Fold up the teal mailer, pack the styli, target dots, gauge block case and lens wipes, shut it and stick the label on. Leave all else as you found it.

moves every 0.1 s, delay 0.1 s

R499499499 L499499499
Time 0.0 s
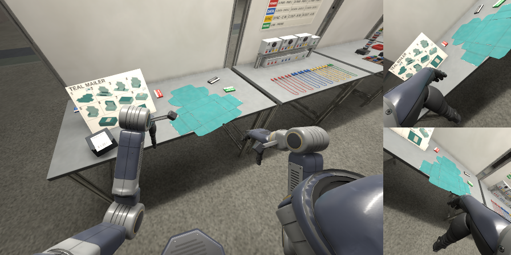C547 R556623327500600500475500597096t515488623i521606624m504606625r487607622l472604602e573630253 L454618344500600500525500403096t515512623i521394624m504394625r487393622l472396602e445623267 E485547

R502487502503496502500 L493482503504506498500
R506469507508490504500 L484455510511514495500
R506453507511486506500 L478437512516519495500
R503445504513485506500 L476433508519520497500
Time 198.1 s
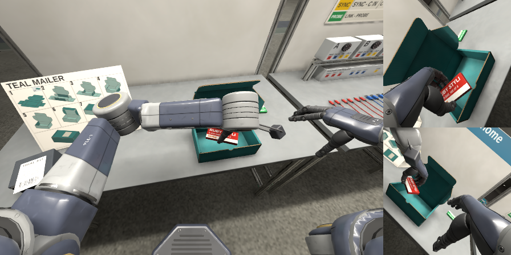C549 R578580309486594531460466585096t515488623i521605624m504607625r487607621l472602603e607605231 L524598327482598504472499404045t516483624i521424625m504424625r487428622l473428609e450564314 E500549

L509532531501497499500e507515498
L501543522500499499500r501504499e497520499
L498551512e496530497
L498554504
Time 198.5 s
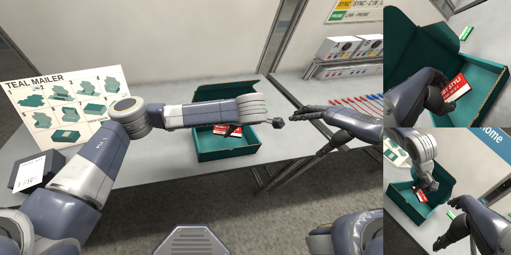C549 R577579309486594531460466585096t515488623i521605624m504607625r487607621l472602603e607605232 L530610339482598504480500402045t515484624i521424625m504424625r488428621l473428609e455568313 E500549

L499545499
L499531498
L499516499
L498505499
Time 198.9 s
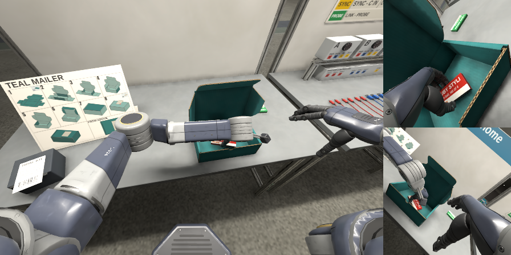C549 R578579309485594531460466585096t515488623i521605624m504607625r487607621l472602603e607605231 L530630341483598504479500402045t514483624i521424625m504424625r488428621l473428609e454579311 E500549

hold
hold
Lt500479496i499511498m501507499r500503499
Lt500491499i500505500m500503500r500501500
Lt500501500i500499500m499500500r500499500
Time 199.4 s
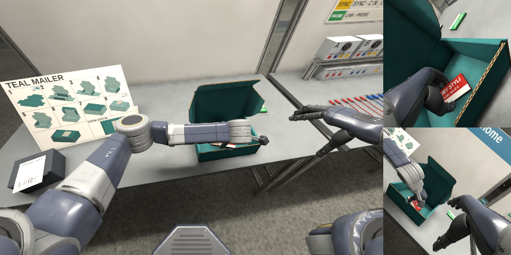C549 R578579309485594531460466585096t515488623i521605624m504607625r487607621l472602603e607605232 L530631341483598504479500402045t514484624i521424625m504424625r488428621l473428609e454580311 E500549

Lt500502500i500498500m500498500r500498500l500498500
Lt500502500i500497500m500497500r500496500l500496500
Lt500503500i500496500m500496500r500495500l500495500
Lt500507500i500490500m500493500r500489500l500486500
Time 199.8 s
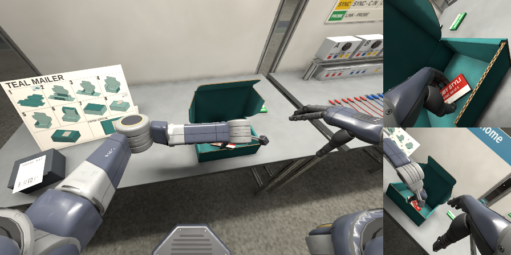C549 R578579309485594531460466585096t515488623i521605624m504607625r487607621l472602603e607605232 L530631341483598504479500402050t514487624i521423625m504421626r488425621l473425609e454580311 E500549

Lt501505500i500489500l500489500
Li501490500
Ll500498500
Lr500499500
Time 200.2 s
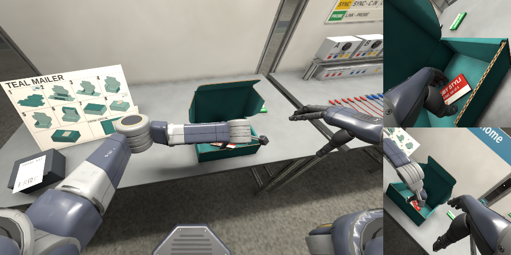C549 R578579309485594531460466585096t515488623i521605624m504607625r487607621l472602603e607605232 L530631341483598504479500402064t515492624i521413625m504415626r488415621l473413609e454580311 E500549

Lt500499500
Lt500499500i500499500
Li500500499
Li500501500
hold
L500499499i500502501
Li500503500
hold
L499499499i500503500
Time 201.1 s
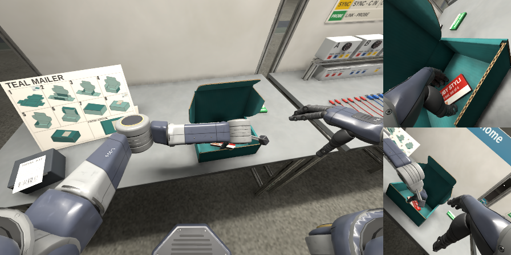C549 R578579309485594531460466585096t515488623i521605624m504607625r487607621l472602603e607605232 L530631341483598504479500402063t515492624i521414625m504415626r488415621l472412610e454580311 E500549

L499480499
L499452499e502477505
L498439494i500499500e502468506
L498440486i500499500e504470504
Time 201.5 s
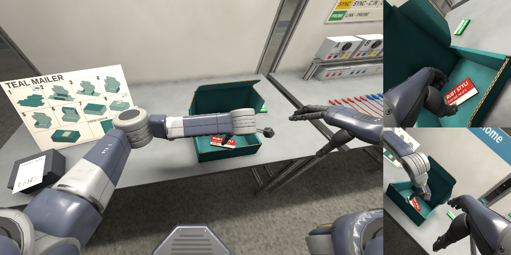C549 R578579309485594531460466585096t515488623i521605624m504607625r487607621l472602603e607605231 L530618341483598504479500402062t515492624i521416625m504415626r488414621l472412610e454576312 E500549

L491449477500501500500e498478503
L482460469501501499500e490483503
L464472473502502498500e470485504
Re500500500 L447482481503503496500e443478503
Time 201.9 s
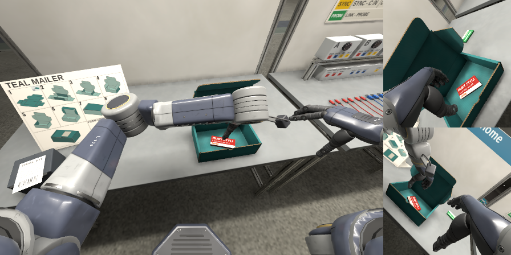C549 R577579309485594531460465585096t515488623i521605624m504607625r487607621l472602603e607605232 L525597330485599505478502403062t515492624i521415625m504415626r488414621l472412610e452565314 E500549

L436489486504504496500e429481497
L433492487504504496500e425494489
L434492487503504496500e426505480
L435491487503504496500e426511470
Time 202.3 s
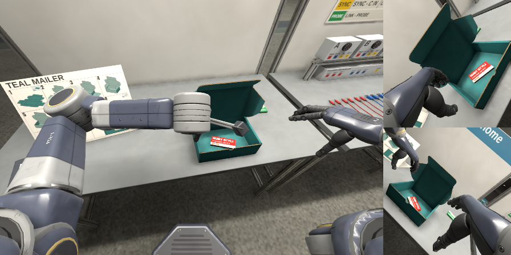C549 R578580309485594531460465585096t515488623i521605624m504607625r487607621l472602603e608605231 L498593325492599513472510404062t515492624i521415625m504415626r488414621l472412610e424559312 E500549

L435490487504504496500e425516458
L434490487504504496500e427523444
L434490487503504496500e431530429
L435490487503503496500e442538416
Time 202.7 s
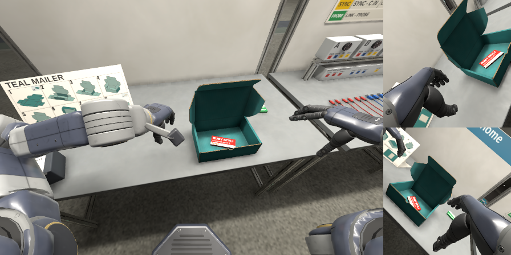C549 R578579309485594531460465585096t515488623i521605624m504607625r487607621l472602603e608605231 L470588320499598519467518407062t515492624i521415625m504415626r488414621l472412610e391566294 E500549

L436490487504503496500e461551410
L436491487504504496500e483557410
L435490488504504496500
L435489489504504496500
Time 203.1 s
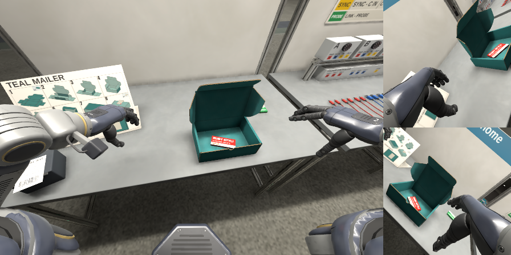C549 R578579309485594531460465585096t515488623i521605624m504607625r487607621l472602603e608605232 L443584315507597525464526410062t515492624i521415625m504415626r488414621l472412610e374587256 E500549

L435490489504504496500
L436491488504504497500e518528472
L455494491503503498500e513519492
L482498496
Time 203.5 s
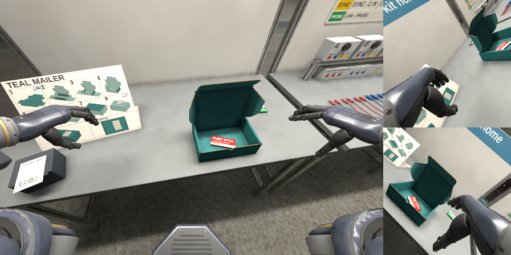C549 R578580309486594531460466585096t515488623i521605624m504607625r487607621l472602603e608605232 L415579311515594531461534415062t515492624i521415625m504415626r488414621l472412610e381603234 E500549

hold
hold
hold
hold
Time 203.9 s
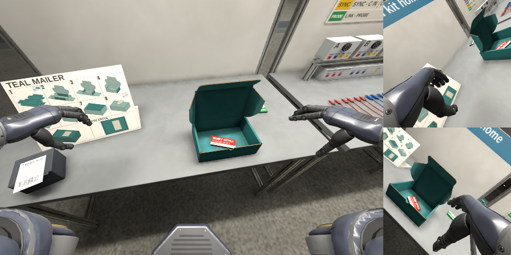C549 R578579309486594531460466585096t515488623i521605624m504607625r487607621l472602603e608605232 L413579310515594531460534415062t515492624i521415625m504415626r488414621l472412610e382605234 E500549

hold
hold
L501500499
hold
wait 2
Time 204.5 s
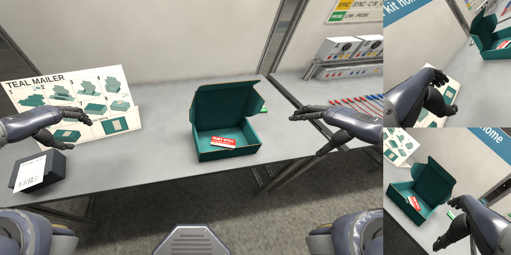C549 R578579309486594531460466585096t515488623i521605624m504607625r487607621l472602603e608605232 L414579310514594531460534415062t515492624i521415625m504415626r488414621l472412610e382605234 E500549

B500504499
B499513498
B498524496
B497535494
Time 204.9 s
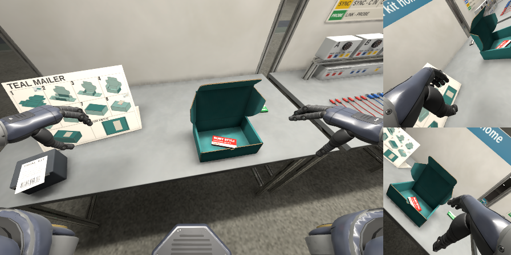C549 R577580309485594531461465585096t515488623i521605624m504607625r487607621l472602603e607605232 L413579310514594531460534415062t515492624i521415625m504415626r488414621l472412610e382605234 E500549

B496545493
B496553492
L498500499 B496558490
B496562489
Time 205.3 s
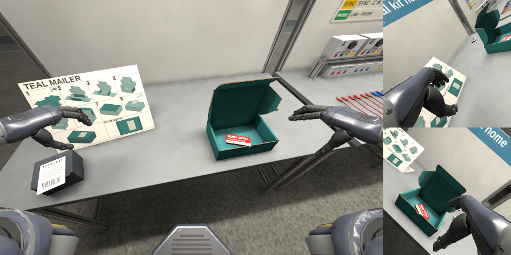C549 R577579309486594531460465585096t515488623i521605624m504607625r487607621l472602603e611605233 L413579310514594531460534415062t515492624i521415625m504415626r488414621l472412610e385605234 E500549

B495564489
B495564490
B495562490
B496557490
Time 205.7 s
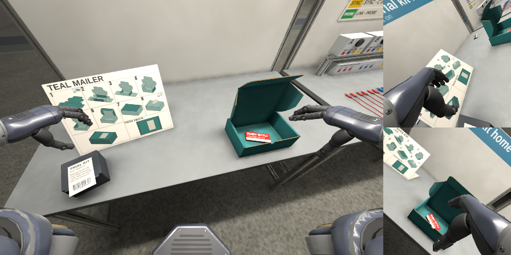C549 R578579309486594531460466585096t515488623i521605624m504607625r487607621l472602603e611605233 L414579310515594531460534415062t515492624i521415625m504415626r488414621l472412610e386605234 E500549

B496551491
B497542493
B498532495
B498522497
